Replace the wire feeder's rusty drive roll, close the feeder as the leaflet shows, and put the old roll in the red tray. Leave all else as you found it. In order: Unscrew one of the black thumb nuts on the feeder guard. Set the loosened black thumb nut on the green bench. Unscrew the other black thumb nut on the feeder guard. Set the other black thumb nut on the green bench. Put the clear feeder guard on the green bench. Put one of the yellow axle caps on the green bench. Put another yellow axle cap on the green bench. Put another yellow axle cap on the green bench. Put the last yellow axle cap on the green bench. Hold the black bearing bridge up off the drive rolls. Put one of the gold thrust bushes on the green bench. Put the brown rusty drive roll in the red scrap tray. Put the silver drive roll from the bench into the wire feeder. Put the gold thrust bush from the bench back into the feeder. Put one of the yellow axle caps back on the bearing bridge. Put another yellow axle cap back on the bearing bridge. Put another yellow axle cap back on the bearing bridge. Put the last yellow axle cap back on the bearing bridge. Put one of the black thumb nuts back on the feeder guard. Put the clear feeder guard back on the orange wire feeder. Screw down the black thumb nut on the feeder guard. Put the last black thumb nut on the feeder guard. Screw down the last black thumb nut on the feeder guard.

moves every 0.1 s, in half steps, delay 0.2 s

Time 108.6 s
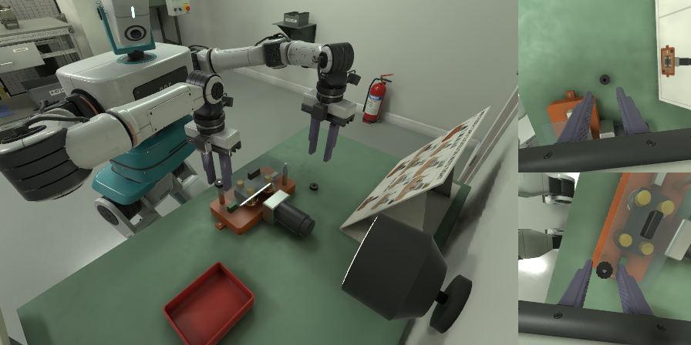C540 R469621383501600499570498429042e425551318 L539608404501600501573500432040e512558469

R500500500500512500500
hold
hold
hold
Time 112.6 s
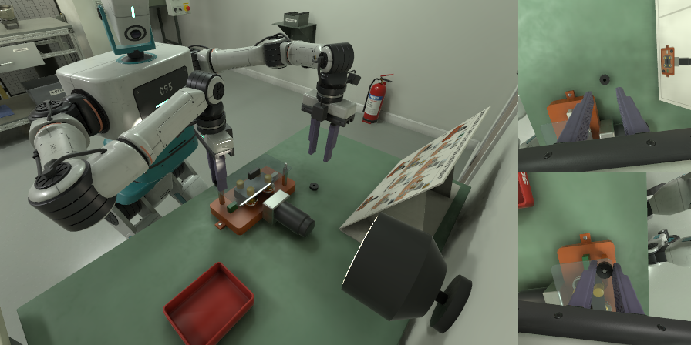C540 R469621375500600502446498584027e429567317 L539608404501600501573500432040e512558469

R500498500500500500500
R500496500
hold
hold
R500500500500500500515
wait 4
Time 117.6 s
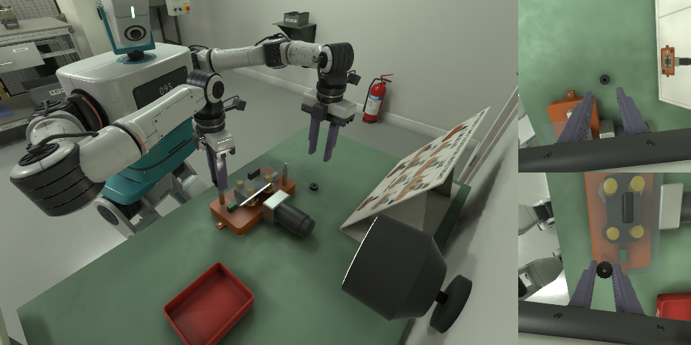C540 R470620384501600498559498419027e428559318 L539608404501600501573500432040e512558469

R500500500500394500500
R500500500500392500500
R500500500500390500500
R500500500500390500500
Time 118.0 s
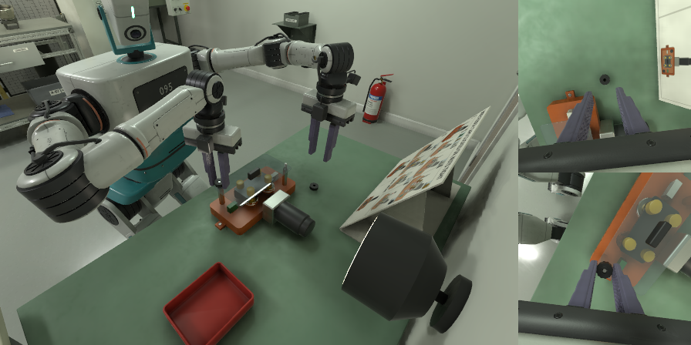C540 R467620383502600499598498483027e428563317 L539608404501600501573500432040e512558469

R500500500500392500500
R500500500500392500500
R500500500500390498500
R500500500500390498500
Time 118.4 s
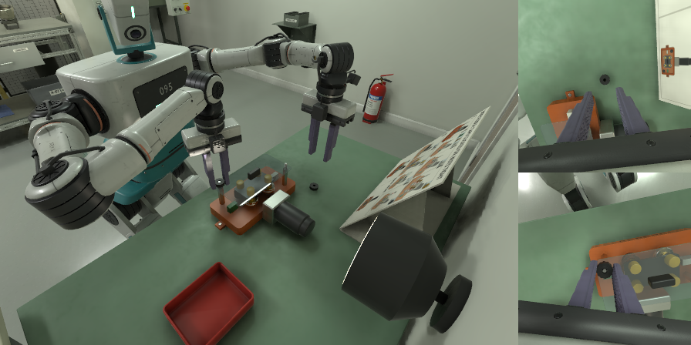C540 R465620379502600501579498562027e429566317 L539608404501600501573500432040e512558469

R500500500500392500500
R500500500500392500500
R500500500500392500500
R500500500500392498500
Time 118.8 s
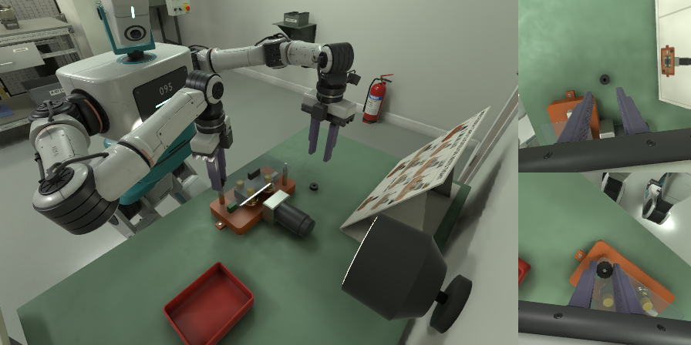C540 R467620376501600502506498600027e430569318 L539608404501600501573500432040e512558469

R500500500500408498500
R500500500498450500500
hold
hold
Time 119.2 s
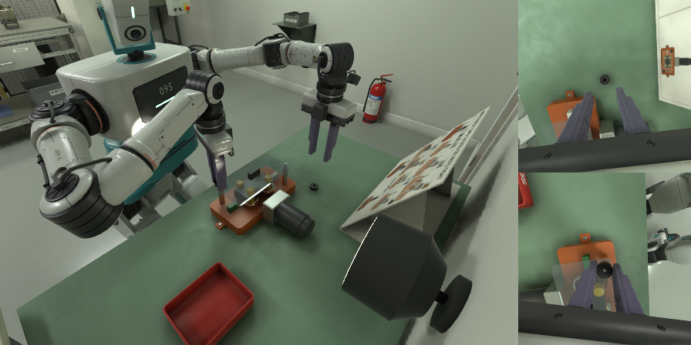C540 R469620375500600502446498584027e430572318 L539608404501600501573500432040e512558469

R500498500500500500500
R500496500e498488498
Re498482500
hold
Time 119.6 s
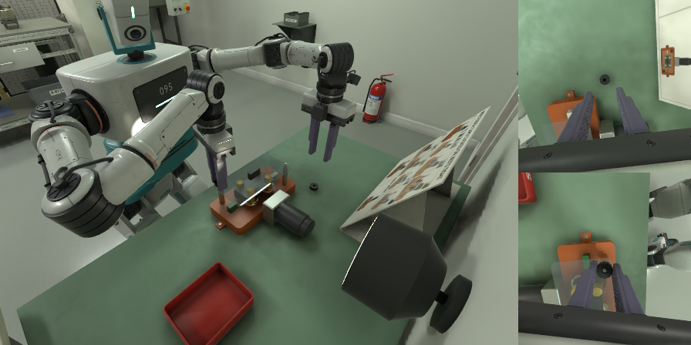C540 R469620375500600502446498584027e430571318 L539608404501600501573500432040e512558469

hold
hold
R500500500500500500515
hold
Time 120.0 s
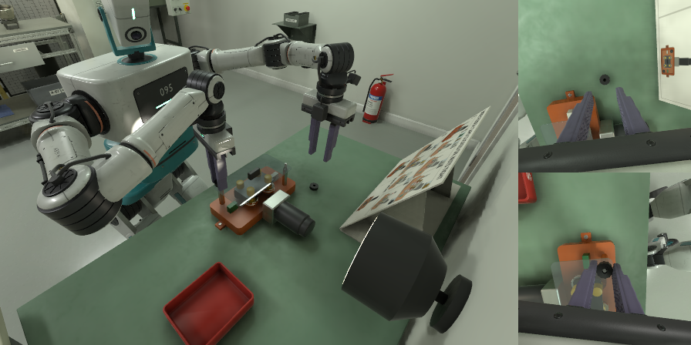C540 R469620375500600502446498584027e430569318 L539607404501600501573500432040e512558469

hold
hold
hold
hold
hold
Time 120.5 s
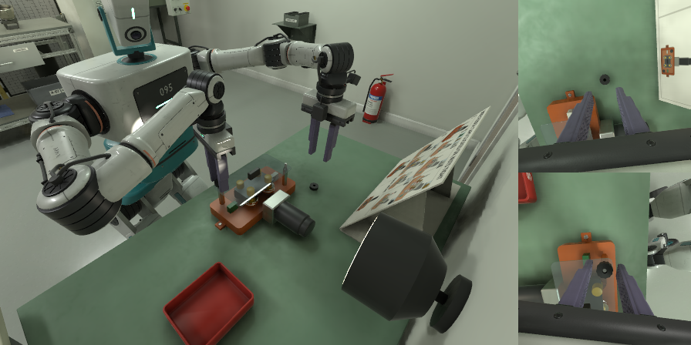C540 R469620375500600502446498584042e430570318 L539608404501600501573500432040e512558469

hold
R500500500500514500500
R500500500500560500500
R500500500500600500500
R500500500500614500500
R500500502502616500500
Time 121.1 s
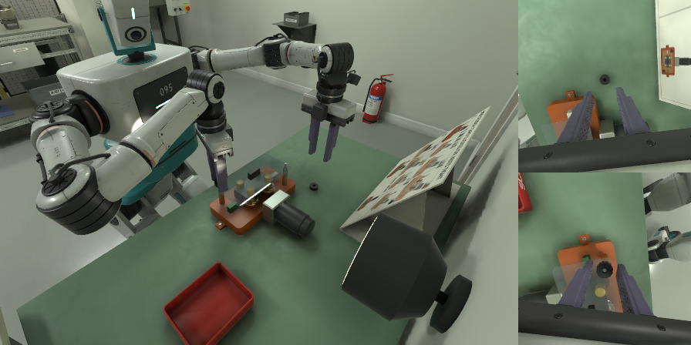C540 R468620375500600502474498597042e430569318 L539608404501600501573500432040e512558469

R500500500502616500500
R500500500500616500500
R500500500500616500500
R500500500502616500500
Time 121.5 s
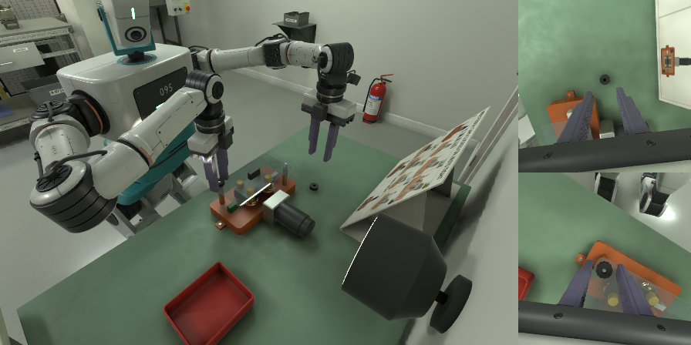C540 R465620378502600501559498581042e429567318 L539608404501600501573500432040e512558469

R500500500502616500500
R500500500502616500500
R500500500502618500500
R500500498502618502500
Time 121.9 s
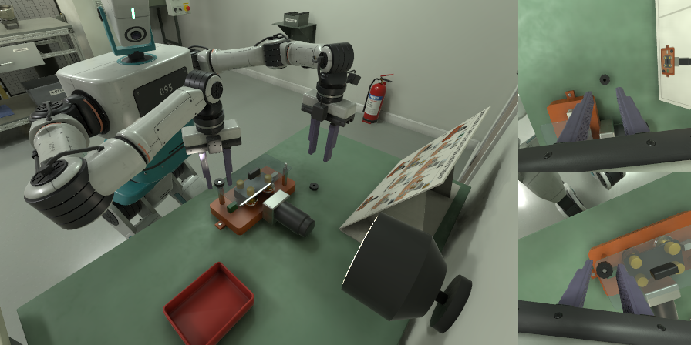C540 R466620382503600500600497505042e428564317 L539608404501600501573500432040e512558469

R500500498500616502500
R500500500500600500500
R500500502500556500500
R500500500500518500500
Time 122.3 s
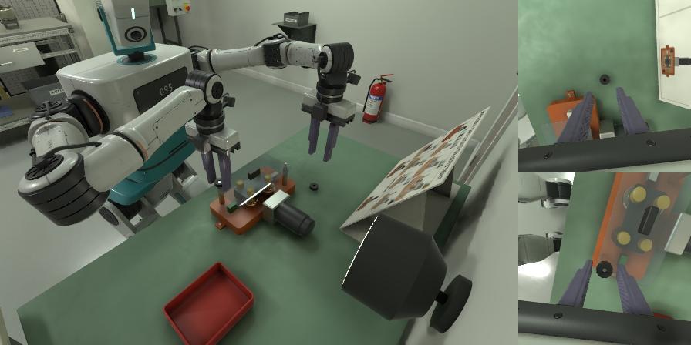C540 R469620383501600498567498426042e428562317 L539608404501600501573500432040e512558469

hold
hold
hold
R502500500500500500496
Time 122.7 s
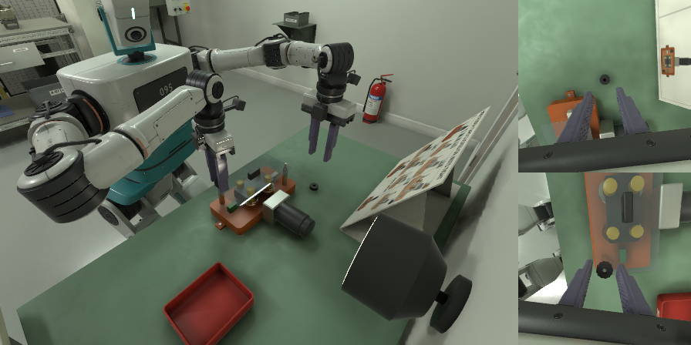C540 R470620384501600498554498416042e428562318 L539608404501600501573500432040e512558469

hold
R500500500
hold
hold
R500500500500500500496
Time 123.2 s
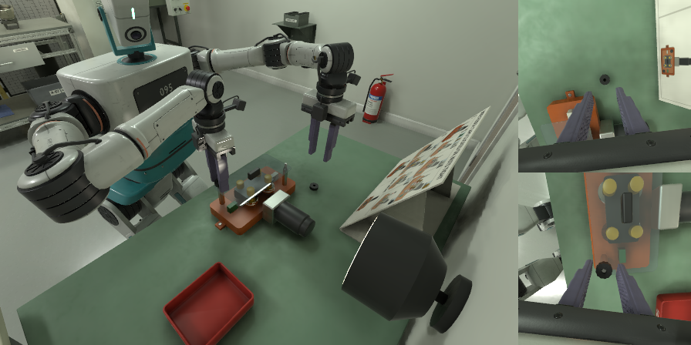C540 R470620383501600498554498416038e428562318 L539608404501600501573500432040e512558469

hold
R500500500500500500496
hold
R500500500500500500496
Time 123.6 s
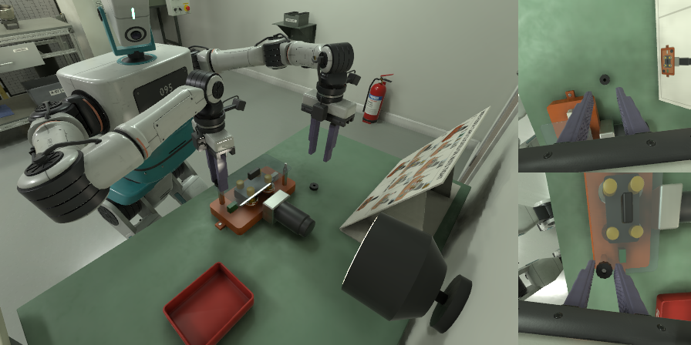C540 R470620383501600498554498416030e428562318 L539608404501600501573500432040e512558469

hold
R500500500500500500496
hold
R500500500500500500496
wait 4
R500500500500486500500
R500500500500444500500
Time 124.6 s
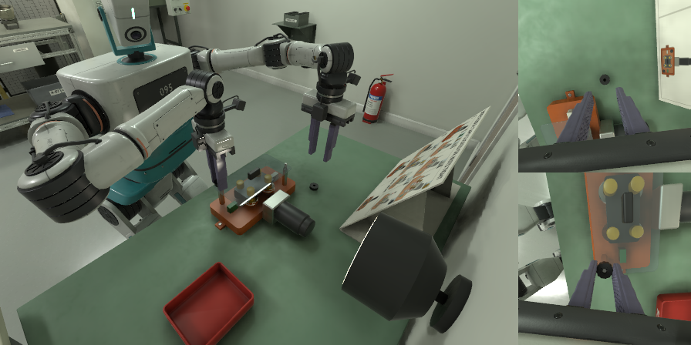C540 R470620384501600498554498416027e428562318 L539608404501600501573500432040e512558469

R500500500500406500500
R500500500500394498500
R500500500500392498500
R500500500500390500500
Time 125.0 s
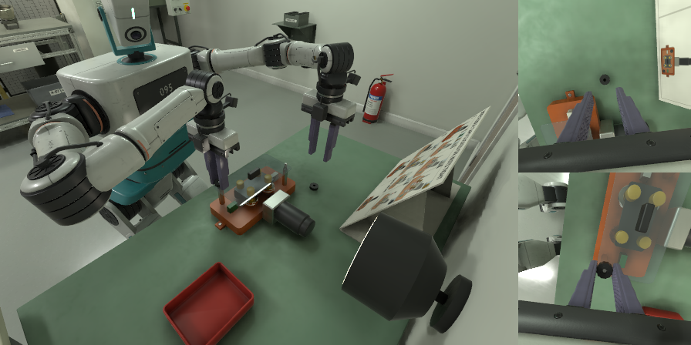C540 R468620383502600499588498452027e429565317 L539608404501600501573500432040e512558469

R500500500500390500500
R500500500500392498500
R500500500500392498500
R500500500500392498500
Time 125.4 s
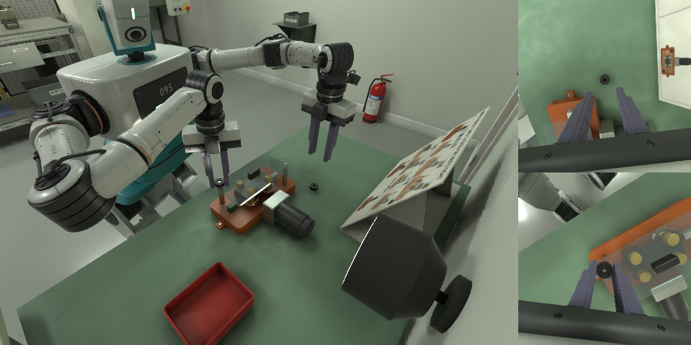C540 R466620381502600501594498533027e429568317 L539608404501600501573500432040e512558469

R500500500500392500500
R500500500500390500500
R500500500500390498500
R500500500500392498500
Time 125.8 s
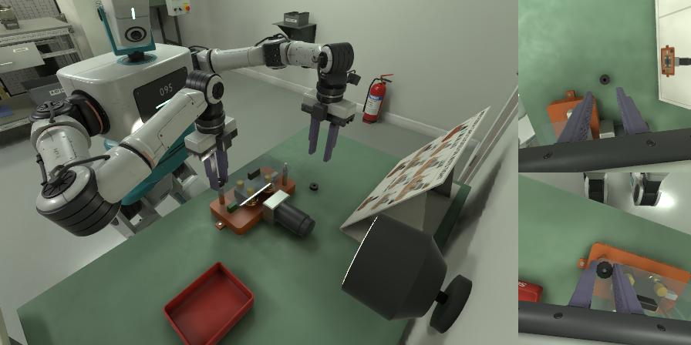C540 R466620377501600502539497592027e430571318 L539608404501600501573500432040e512558469

R502500500498392498500
R502500500498406500500
R502500500500446500500
hold
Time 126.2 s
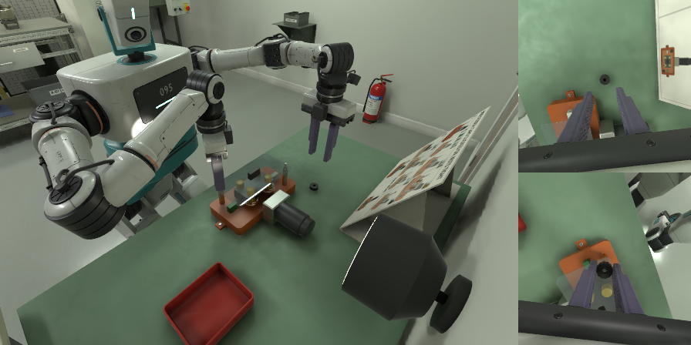C540 R468620375500600502459498591027e431573319 L539608404501600501573500432040e512558469

hold
R500498500500500500500
R500496500e498486498 Le500500500
Re498486498
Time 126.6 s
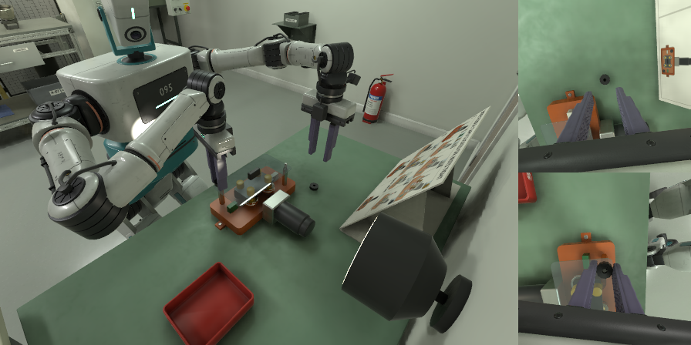C540 R469620375499600502445498584027e431574319 L539608404501600501573500432040e512558469

hold
hold
R500500500500500500515
hold
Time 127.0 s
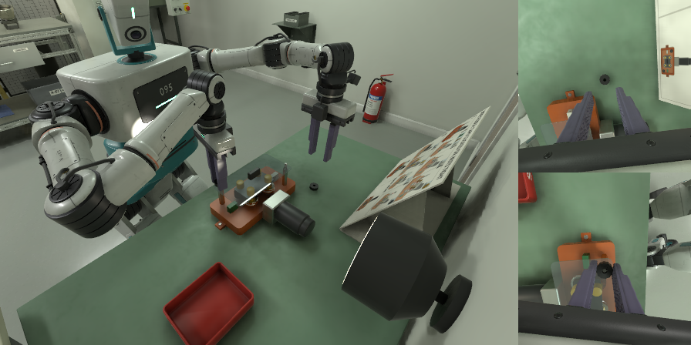C540 R469620375499600502445498584027e431572319 L539608404501600501573500432040e512558469

hold
hold
hold
hold
hold
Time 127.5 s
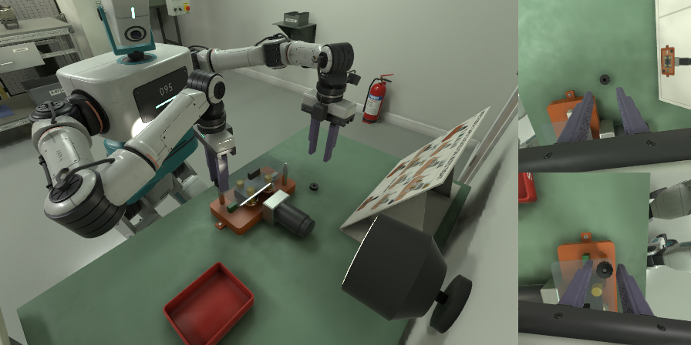C540 R469620375499600502445498584042e431572318 L539608404501600501573500432040e512558469

R500500500500512500500
R500500500500554500500
R500500500500596500500
R500500500500614500500
R500500500502616500500
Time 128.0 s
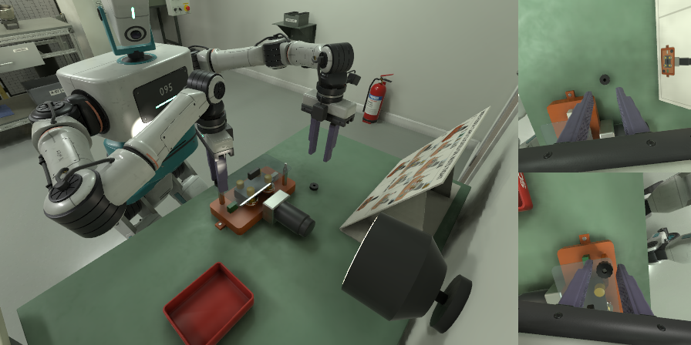C540 R468620375500600502471498596042e430571318 L539608404501600501573500432040e512558469

R500500502502616500500
R500500502502616502500
R500500500500616502500
R500500498500616500500
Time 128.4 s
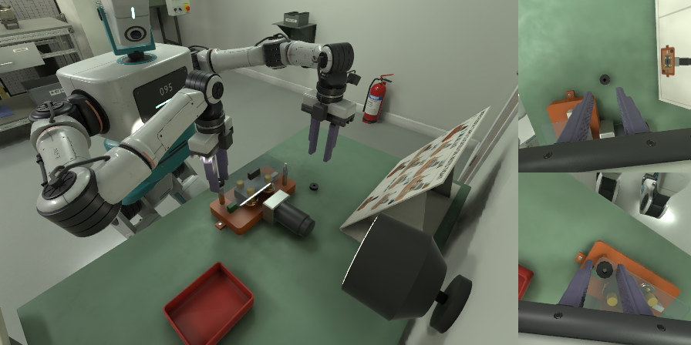C540 R466620378502600502556497583042e430570318 L539608404501600501573500432040e512558469

R500500500502616500500
R500500500502618500500
R500500500500618500500
R500500500500616500500
